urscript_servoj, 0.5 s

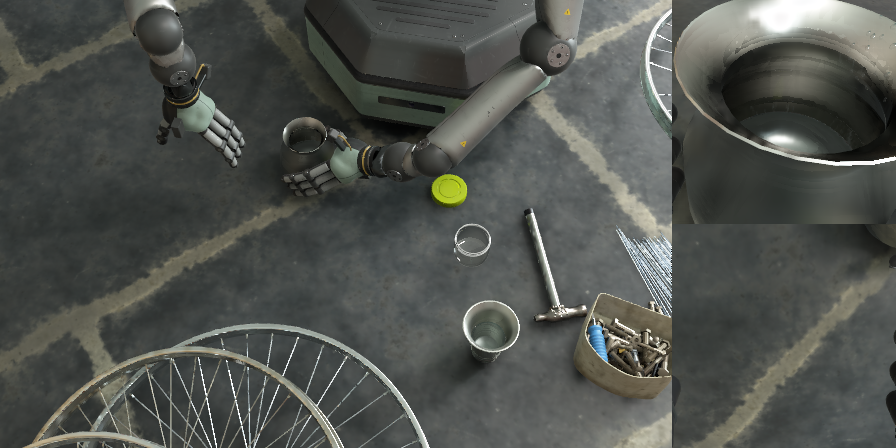R joints 86 55 -102 94 -75 -3 38, 520 -354 225, 0 0 -100, 0 100 0, 126, tips 0 -75 145, 23 74 147, 0 74 147, -23 74 147. L joints 31 6 -65 54 -48 13 95, 397 -188 55, -17 -88 -45, -98 18 3, 126, tips 0 74 145, 23 -72 147, 0 -72 147, -23 -72 147. Torso joints 119. Camera 1377 206 1587, -47 -17 -86, -25 97 -6
servoj([1.4981, 0.9647, -1.7724, 1.6352, -1.3110, -0.0592, 0.6664]) # right
rq_move(0) # right
set_thumb([0.000, -0.075, 0.145]) # right
set_index([0.023, 0.074, 0.147]) # right
set_middle([0.000, 0.074, 0.147]) # right
set_ring([-0.023, 0.074, 0.147]) # right
servoj([0.5477, 0.1055, -1.1329, 0.9421, -0.8398, 0.2242, 1.6568]) # left
rq_move(0) # left
set_thumb([0.000, 0.074, 0.145]) # left
set_index([0.023, -0.072, 0.147]) # left
set_middle([0.000, -0.072, 0.147]) # left
set_ring([-0.023, -0.072, 0.147]) # left
set_torso([0.119])

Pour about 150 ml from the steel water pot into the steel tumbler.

servoj([0.5340, 0.2056, -1.0862, 1.0965, -0.8849, 0.1801, 1.7035]) # left
set_thumb([0.000, 0.091, 0.135]) # left
set_index([0.023, -0.090, 0.136]) # left
set_middle([0.000, -0.090, 0.136]) # left
set_ring([-0.023, -0.090, 0.136]) # left
